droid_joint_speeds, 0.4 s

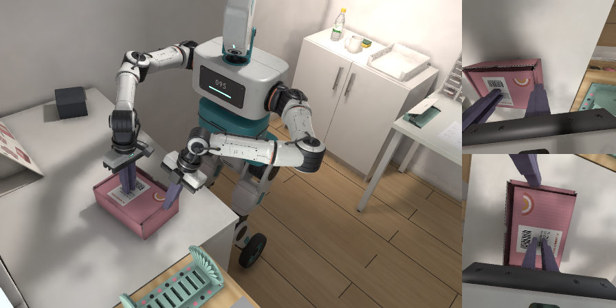R joints 104 -2 -105 46 -70 88 -44, 580 -5 88, 4 1 -100, 100 1 4, 12. L joints 101 40 -94 97 92 -74 62, 547 134 92, 28 -20 -94, -4 97 -22, 0. Torso joints 318. Base. Camera 1056 665 973, -63 -40 -67, -61 79 10

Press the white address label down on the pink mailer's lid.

[0.04, -0.02, 0.02, -0.05, 0.02, 0.06, -0.02, 0.50, 0.00, 0.00, 0.00, 0.01, 0.00, 0.00, 0.00, 1.00, 0.000, 0.000, 0.000, 0.000]
